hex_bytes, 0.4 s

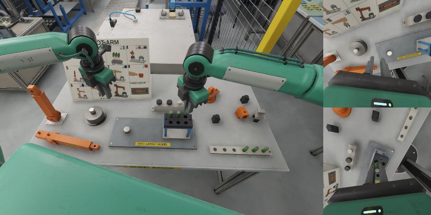R 100 447 345, 1 100 -1, 47 -1 -88, 13. L -216 431 401, 1 100 0, 89 0 -46, 20. Base. Head 17 52. Camera 623, 0 79 61, 100 0 0

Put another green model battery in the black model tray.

7EB7DF87180F7EA7EEFFF8008057FE800800800D26800800800800800
